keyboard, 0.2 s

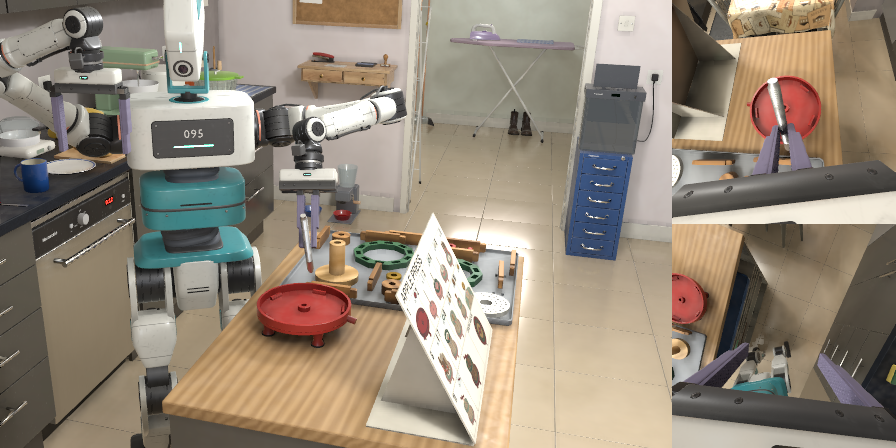R -512 419 1554, 0 100 0, -100 0 7, 128. L -50 631 1549, 1 87 -49, -99 6 9, 15. Base. Camera 1679, 1 35 94, 100 -2 0

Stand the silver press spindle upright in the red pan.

L> a1 r10 s40 k12 q1 j2 x15
